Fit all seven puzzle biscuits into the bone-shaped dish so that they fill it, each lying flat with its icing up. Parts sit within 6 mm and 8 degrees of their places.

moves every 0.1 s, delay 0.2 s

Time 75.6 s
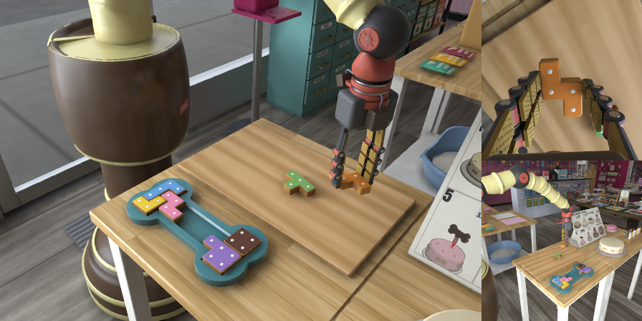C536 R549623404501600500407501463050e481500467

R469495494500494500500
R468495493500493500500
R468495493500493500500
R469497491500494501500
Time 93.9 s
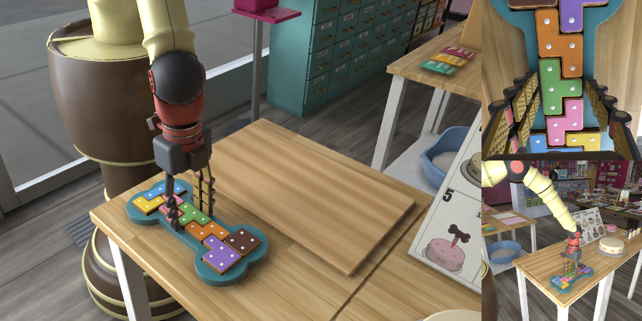C536 R473637392501600500432501426059e445489456

R500477501499500500540
R501469502500500500540
R502464504501500500540
R504463505500500500540
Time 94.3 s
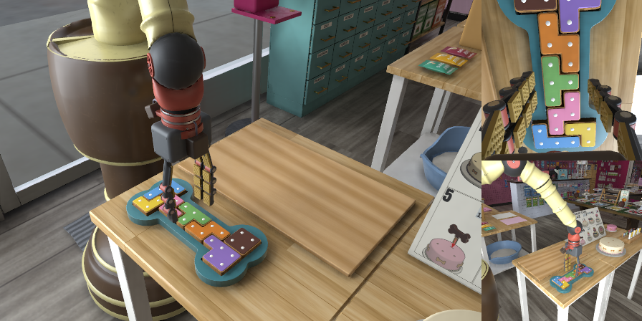C536 R473627392501600499432500426073e443483460

R504465507500500500540
R505467512500500500540
R508470517501500500533
R511472521
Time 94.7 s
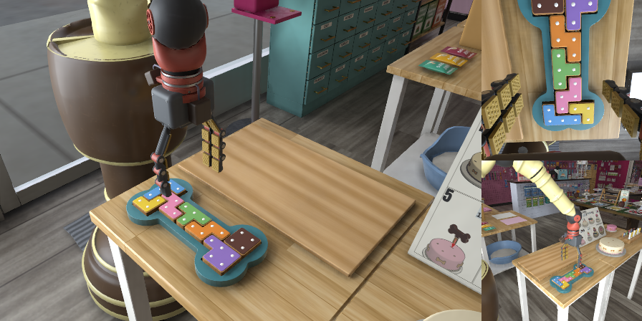C536 R475612395501600499432500426108e441474468

R513474523
R514477526500500500500
R516480528
R517482528
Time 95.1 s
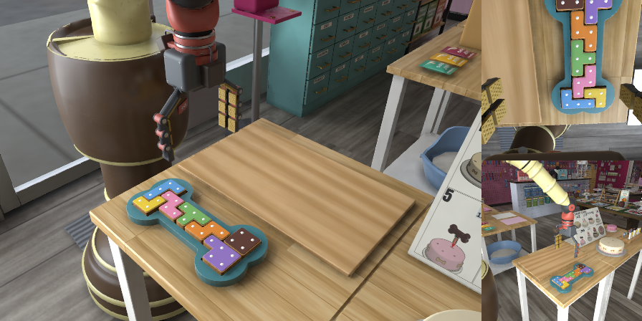C536 R481602405501600499432500426132e441467478

R517484527
R517486529
R517487529
R516488528
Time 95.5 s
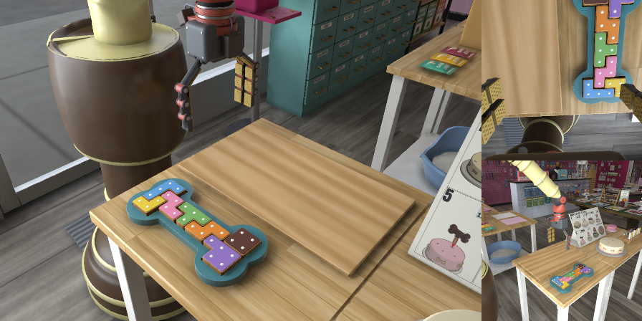C536 R489595417501600499432500426132e442462487

R515490525
R513492521
R510493517
R506494512
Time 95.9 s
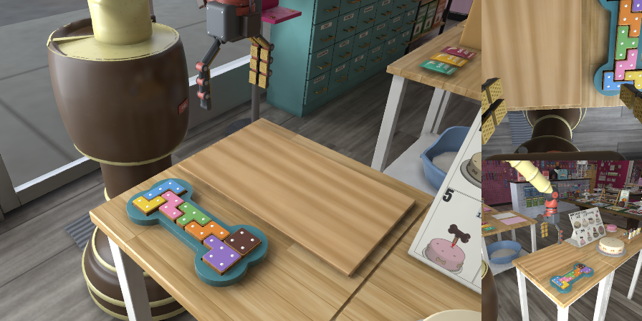C536 R495591427501600499432500426132e443459494

R504496508
hold
hold
R499498501
